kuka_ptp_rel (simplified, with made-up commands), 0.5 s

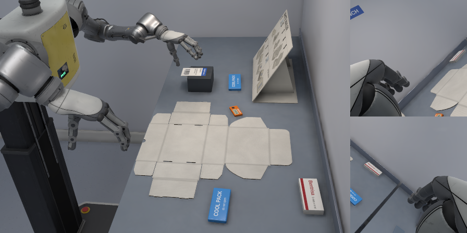R joints 29 142 -55 113 -18 30 136, 434 -525 439, 4 1 -100, 99 12 5, 104, tips 9 -10 133, 25 112 135, 7 113 135, -11 113 131. L joints -14 57 -3 142 34 -40 24, 494 323 214, 45 -21 -87, -79 36 -50, 104, tips 9 10 133, 25 -112 135, 6 -113 135, -11 -113 131. Torso joints 831. Base. Camera 771 -1215 988, -18 81 -56, 98 17 -8

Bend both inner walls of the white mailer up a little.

R: PTP_REL {A1 -2.67, A2 -14.35, A3 5.55, A4 1.55, A5 10.94, A6 -10.12, A7 -24.77}
L: PTP_REL {A1 -0.11, A2 -0.01, A3 0.06, A4 0.04, A5 0.00, A6 0.06, A7 -0.03}
